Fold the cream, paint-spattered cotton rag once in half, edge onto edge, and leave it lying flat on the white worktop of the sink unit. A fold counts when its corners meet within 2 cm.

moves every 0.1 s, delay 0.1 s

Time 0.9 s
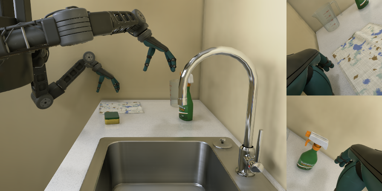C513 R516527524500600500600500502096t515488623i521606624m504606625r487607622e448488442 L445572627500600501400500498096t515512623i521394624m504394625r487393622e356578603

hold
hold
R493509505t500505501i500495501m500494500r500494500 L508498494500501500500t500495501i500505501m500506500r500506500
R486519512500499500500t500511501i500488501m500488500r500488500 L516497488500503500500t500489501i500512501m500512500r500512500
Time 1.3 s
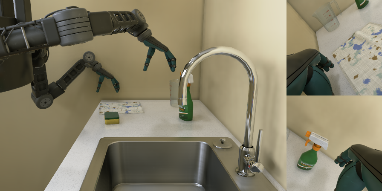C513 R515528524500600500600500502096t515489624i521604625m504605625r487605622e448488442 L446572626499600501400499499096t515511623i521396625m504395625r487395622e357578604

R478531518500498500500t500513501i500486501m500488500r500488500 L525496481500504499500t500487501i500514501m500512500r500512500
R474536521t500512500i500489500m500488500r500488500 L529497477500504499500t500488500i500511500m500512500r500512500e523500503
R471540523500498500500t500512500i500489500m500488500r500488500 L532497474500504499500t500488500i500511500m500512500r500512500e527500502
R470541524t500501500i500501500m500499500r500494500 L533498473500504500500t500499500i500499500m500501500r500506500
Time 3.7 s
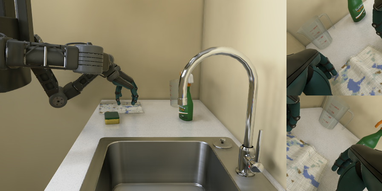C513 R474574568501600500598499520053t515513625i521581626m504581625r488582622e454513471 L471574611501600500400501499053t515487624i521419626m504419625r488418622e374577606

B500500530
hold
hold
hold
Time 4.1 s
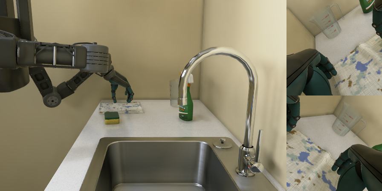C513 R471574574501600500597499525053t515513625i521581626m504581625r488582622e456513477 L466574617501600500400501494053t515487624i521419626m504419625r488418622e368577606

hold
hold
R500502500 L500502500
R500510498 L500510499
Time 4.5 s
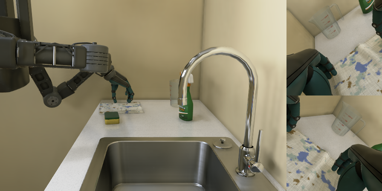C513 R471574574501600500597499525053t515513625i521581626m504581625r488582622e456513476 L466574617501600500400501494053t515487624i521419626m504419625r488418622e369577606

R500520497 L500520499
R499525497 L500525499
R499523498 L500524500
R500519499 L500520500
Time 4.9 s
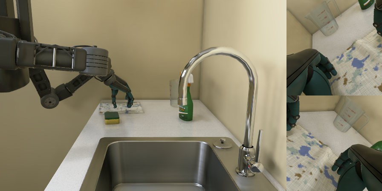C513 R471583573501600500597499525053t515513625i521581626m504581625r488582622e455517476 L466583617501600500400501494053t515487624i521419626m504419625r488418622e365579604

R500515500 L500515500
R500510500 L500510500
R500506500 L500506500
R500505500 L501504500
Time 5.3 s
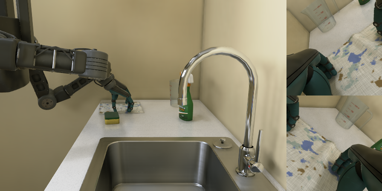C513 R471587573501600500597499525054t515512624i521581626m504581625r488582622e455519477 L466587617501600500400501494054t515488624i521419626m504419625r488418622e363579603

Rm500501500
Ri500501500
L499504500
Lt499498500m500499500
Lt499497500
Ri500501499 Li500499500
R498504499t501504500i500499500m500499500r500494500 Lt500496500i500501500m500501500r500507500
Rt501509500i500495500m500498500 L498504500t500491500i500505500m500502500
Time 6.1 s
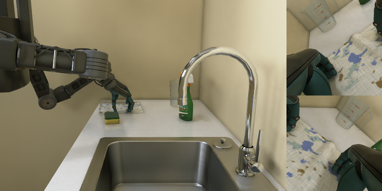C513 R471587573500600501597500525054t514511624i521581625m504581625r488582622e455519477 L466587617501600500400501494055t515489624i521419626m504419625r488418622e363579603

R497503498t502515499i500492500m500496500r500495500 L497503500t500486499i500508499m500504500
Rt502515498i500492499m500495499r500497500 Lt501484498i500508499m500505499r500503500
Rt501513498i500492499m500494499r500495500 L498503499t501486498i500508499m500506499r500504500
R499503498t500509498i500492499m500494499r500494500 L498503499t501489498i500507499m500506499r500505500
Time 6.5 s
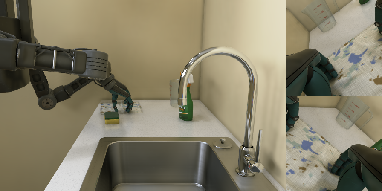C513 R471587573500600500597499525034t516526623i521573625m504576624r488575622e455519477 L466587617501600500400501494035t516476623i521427625m504424625r488426622e363580603

R497503499t500507499i500493499m500494500r500494500 Lt500493499i500506499m500506500r500505500
R497503499t500505499i500495499m500495500r500495500 L497503500t500495499i500505499m500505500r500505500
R497504499t500504499i500496499m500496500r500496500 L497504500t500496500i500505500m500504500r500505500
R497504498t500504499i500496500m500497500r500497500 Lt500496500i500504500m500504500r500504500
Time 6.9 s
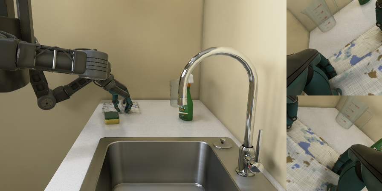C513 R471587573501600501597499525018t516534622i521565623m504569624r488567622e455519477 L465588617502600500400502494019t516467622i521435624m504431624r488432622e362580603

Rm500497500r500497500 L497504499t500496499i500504500m500504500r500504500
R496504498t500503500i500497500 L496504499t500496499i500504500m500504500r500504500
Ri500497500m500498500r500497500 L496504500t500496499i500504499m500503500r500504500
R496504498t500503500i500497500m500498500 L496505500i500503500
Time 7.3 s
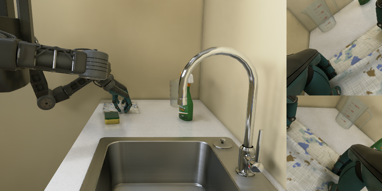C513 R470587573501600501597498525010t516538621i521561623m504565623r488564622e455519476 L465588617502600500400502494009t516462621i521440624m504437624r488438622e361580603

R496504497t499495503i500497502m500493502r500495500 Lt500497500i500502500m500502501r500502500
R496505497t499495503i500501502r500495500 L496504500i500502500m500502501r500502500
R496505497t499497502i500500501m500498501r500494500 L495505500t500498500i500502500r500502500
R495506497t500501501i500497500m500496500r500494500 Lt500497499i500503500m500502500r500503500
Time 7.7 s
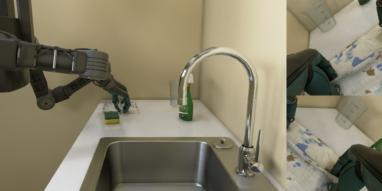C513 R470587573502600501597498525008t515536623i521559625m504558625r488558622e455519476 L465588617502600500400502494002t516459621i521443623m504440623r488441622e360580603

Rr500494500 L495504500
R496505497t500501501i500497501m500496501r500494500 Lr500502500
R496505497t500502501i500497501m500496501r500494500 L495505500t500497499i499503499m500501500
Rt500502501i500496500m500496500 Lr500501500
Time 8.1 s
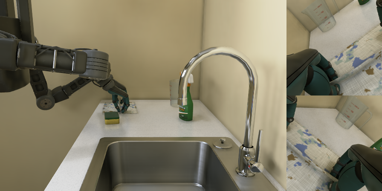C513 R469587573501600501597498525001t515539624i521556625m504554625r487551622e455519476 L464588617502600500400502494001t516458621i521444623m504442623r488443622e360580603

Rt500503501i500494500m500495500r500497499 Lm500501500
R497506497t500505500i500494499m500495500 Lt500496499r500501500
Ri500493498m500499499
Rt500509497m500497498
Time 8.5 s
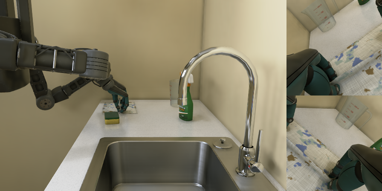C513 R469587573501600501597498525000t515539626i521553626m504552626r487547621e455519476 L464588617502600500400502494000t516458621i521444623m504443623r488444622e360580603

Rt501515495i499491497m500495498 Li500504500m500501501
Rt501519493i498489496m500494498
R497507497499500500500 L497505500t500495499i500504499m500501500r500501500
Li500504499m500502500r500502500
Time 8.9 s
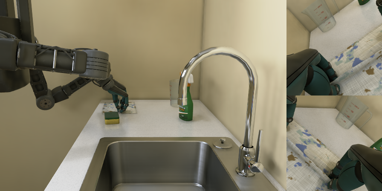C513 R469587573501600501597499525000t515540625i521552626m504551626r487547621e455519476 L464587617502600500400502494000t516459622i521445624m504444624r488445622e360580603

Lt501494498
R498506497 L497505500i500505499
R500502497 L499501500t500493498r500501500
R502496497e500506497 L501495500
R506485498e500511494 L506485501i499506498m500501500r500501500
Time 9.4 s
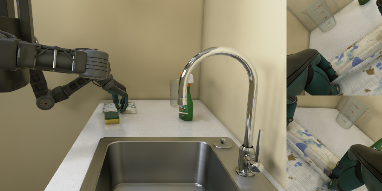C513 R469587573501600501597499525000t515540625i521553626m504551626r487547621e455518476 L464587617502600500400502494000t516459622i521445624m504445624r488447622e360580603

R511474500500500499500e501505495 L511473502m500502500r500501500
R515465502501500495500e503491497 L514464503501500496500t501493498i499507498r500501500
R516460503501500492500e504480498 L515459503501500492500r500501500
R516459502501500489500e503479501 L516459503502500488500t501492497r500501500
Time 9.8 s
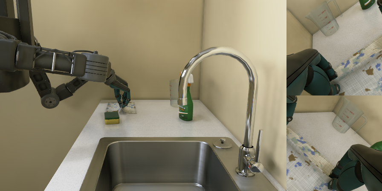C513 R474576573505600501597495525000t515540625i521553626m504551626r487547621e456517474 L468576618504600501400504494000t516458622i521444625m504446624r488448622e369578606

R518460503502500487500m501495497 L519460503502500486500t501491497i500508497m500502499r500501500
R521464503502500486500 L522464504502500486500r500501500
R522469503502500487500 L522469504502500487500
R520477503501500489500 L519477503502500489500r500501500
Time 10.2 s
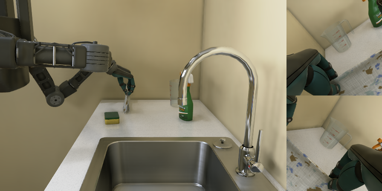C513 R481562574520598503595480525000t515540625i521553626m504551626r487547621e456511474 L476563619520598503402520494000t516458623i521444625m504447624r488449622e373576607

R515485502501500492500 L515484502501500492500i499509497
R508492501501500495500 L508492501
L504497501500500498500
hold
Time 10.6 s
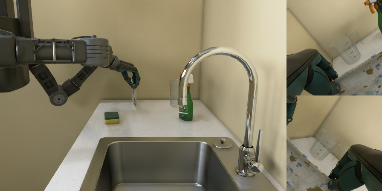C513 R487554575531595504592468525000t515540625i521553626m504551626r487547621e457507475 L482555619531595504405531495000t516458623i522444625m504447624r488450622e378575606

hold
hold
hold
hold
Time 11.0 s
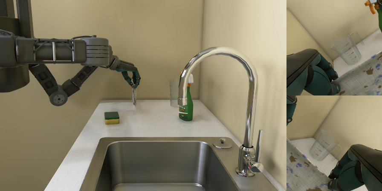C513 R487555575532595505592468525000t515540625i521553626m504551626r487547621e457507475 L483555620532595504405532495000t516458623i521444625m504447624r488450622e377575606

hold
hold
hold
R495506499500500499500 L493506499500500499500
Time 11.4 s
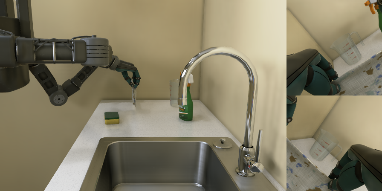C513 R487555575532595505592468525000t515540625i521553626m504551626r487547621e457507475 L483555620532595504405532495000t516458623i521444625m504447624r488450622e377575606

R488512499 L486512498500500498500
R478517498500500498500e499513500 L477518496500500497500
R473518497e498523500 L472518495
R469517496501500498500e498523499 L469517495500500498500
